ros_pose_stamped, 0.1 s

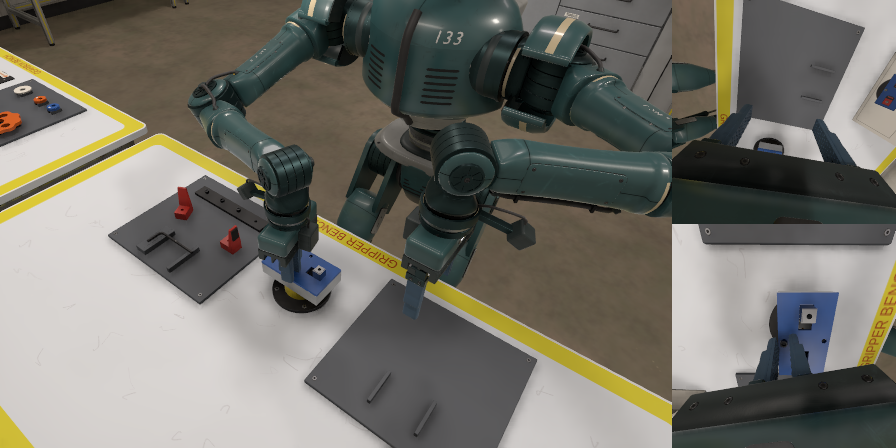R 457 -3 880, 0 0 -100, -97 -23 0, 16. L 429 225 982, 1 0 -100, 100 0 1, 85. Base. Camera 825 345 1459, -60 -42 -68, -59 80 3
right_pose: {position: {x: 0.4568, y: -0.0034, z: 0.8797}, orientation: {x: 0.783, y: -0.622, z: 0.002, w: 0.001}}
right_gripper: {position: 0.0157}
left_pose: {position: {x: 0.4293, y: 0.2254, z: 0.9821}, orientation: {x: 0.706, y: 0.708, z: 0.003, w: 0.002}}
left_gripper: {position: 0.0851}
base: {forward: 0.0000, left: 0.0000, turn_left: 0.000}

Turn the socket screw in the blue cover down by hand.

right_pose: {position: {x: 0.4575, y: -0.0043, z: 0.8800}, orientation: {x: 0.860, y: -0.510, z: 0.002, w: 0.001}}
left_pose: {position: {x: 0.4294, y: 0.2255, z: 0.9821}, orientation: {x: 0.706, y: 0.708, z: 0.003, w: 0.002}}
